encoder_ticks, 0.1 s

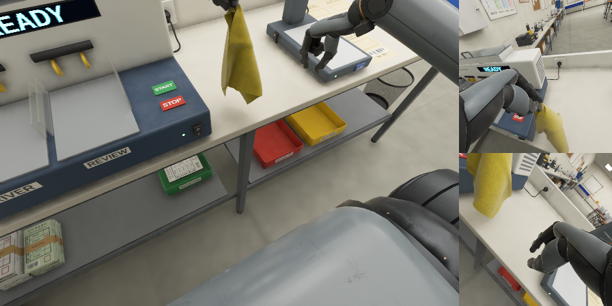R joints -25 78 35 118 87 -67 0, 469 -468 917, -1 0 -100, 97 26 -1, 4, tips 17 32 124, 25 61 125, 6 44 75, -13 40 67. L joints 122 11 -77 82 76 -97 135, 509 -244 1098, 26 -27 -93, -82 -57 -6, 0, tips 15 -39 124, 24 -52 125, 6 -49 124, -14 -43 56. Torso joints 530. Head -28 56. Camera 113 -34 1273, 49 -26 -83, -47 -88 0
1762,2935,2444,3395,3035,1284,2046,4,17,32,124,25,61,125,6,44,75,-13,40,67,3440,2175,1174,2976,2915,941,3588,0,15,-39,124,24,-52,125,6,-49,124,-14,-43,56,530,1729,2684

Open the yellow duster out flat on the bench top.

1761,2934,2444,3396,3034,1285,2046,4,17,31,124,25,61,125,6,44,75,-13,40,67,3485,2161,1165,2939,2976,912,3674,0,19,-61,116,23,-37,119,6,-41,120,-13,-42,57,531,1731,2684
